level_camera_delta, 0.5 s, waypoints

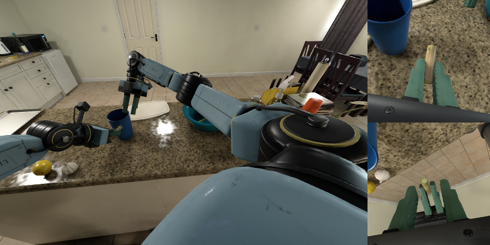R -233 322 469, -21 78 -59, 94 0 -33, 32. L -275 368 386, 24 64 73, 95 0 -32, 12. Camera 540, 0 64 77, 100 0 0

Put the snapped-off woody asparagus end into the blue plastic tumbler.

R465547449499498501500 L501500500500500500488
